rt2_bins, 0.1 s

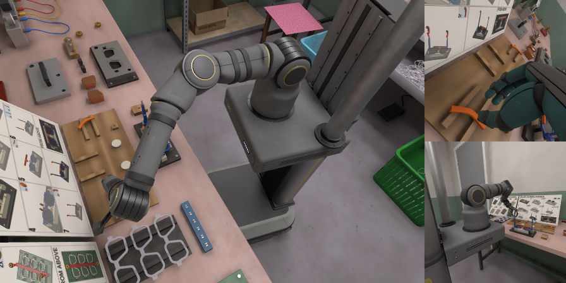R 559 153 867, 2 -5 -100, 31 -95 6, 18, tips 13 24 104, 20 55 106, 5 55 105. Base. Camera 461 498 1580, -23 -52 -82, -95 29 9

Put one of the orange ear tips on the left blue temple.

0 128 128 122 128 128 128 199 128 128 128 128 128 128 128 128 128 128 128 128
